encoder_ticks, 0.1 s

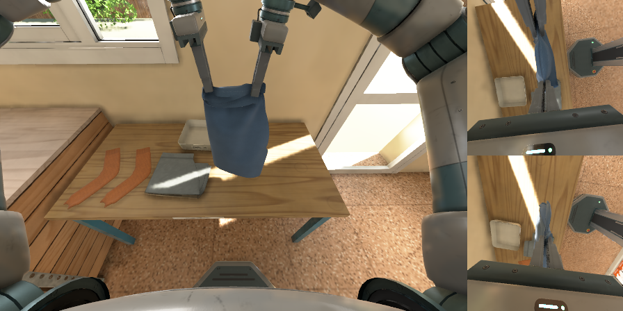R joints 107 25 -77 92 -71 101 -18, 592 -65 501, 0 15 -99, -100 1 0, 8. L joints 119 26 -94 91 119 -91 -24, 594 74 513, 0 -14 -99, -100 0 0, 5. Torso joints 706. Base. Head 0 49. Camera 135 -1 728, 66 0 -76, 0 -100 0
3261,2330,1169,3092,1237,3192,1848,8,3398,2347,975,3079,3400,1017,1770,5,706,0,0,2048,2049,2603

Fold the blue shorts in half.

3262,2330,1169,3091,1238,3193,1847,6,3399,2347,975,3079,3400,1016,1771,0,706,9,62,2042,2049,2603
